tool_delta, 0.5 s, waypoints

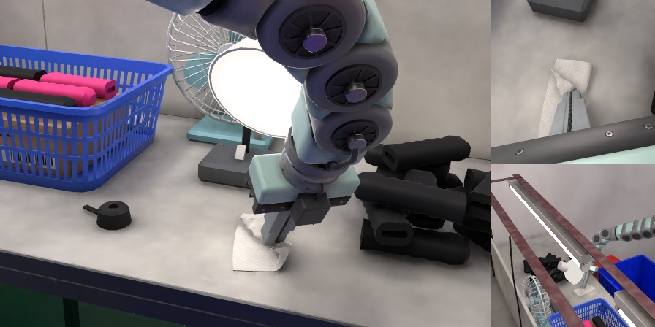R 57 336 573, -16 85 50, 95 0 31, 2. Camera 355, 2 39 92, 100 -6 0

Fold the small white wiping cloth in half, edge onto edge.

R502493488482500490502
